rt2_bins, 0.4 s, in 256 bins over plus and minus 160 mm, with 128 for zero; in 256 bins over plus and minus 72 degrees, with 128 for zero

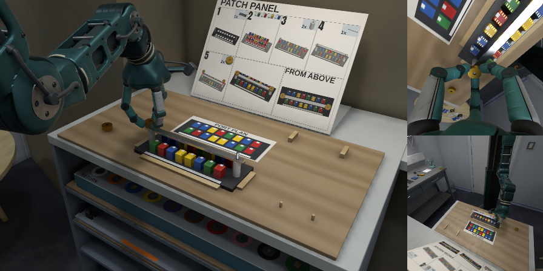R 530 -96 74, 1 0 -100, -94 34 -1, 20, tips 0 -19 152, 16 9 151, -15 9 151. Base. Camera -177 -289 464, 86 9 -51, 10 -99 0

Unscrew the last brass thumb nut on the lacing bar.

0 127 128 131 128 129 87 214 128 117 132 140 136 134 115 136 135 128 128 128
